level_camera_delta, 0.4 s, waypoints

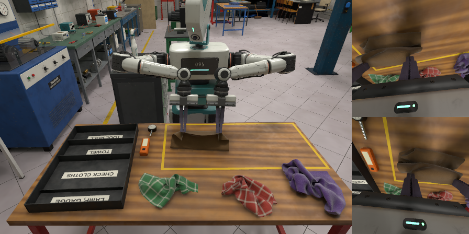R 21 598 841, -4 94 -34, 99 0 -10, 3. L 188 597 826, -4 94 -34, 99 0 -10, 3. Base. Camera 1535, -1 53 85, 100 2 0

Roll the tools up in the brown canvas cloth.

R503504540494500500502 L505504540493500500502 B500500500
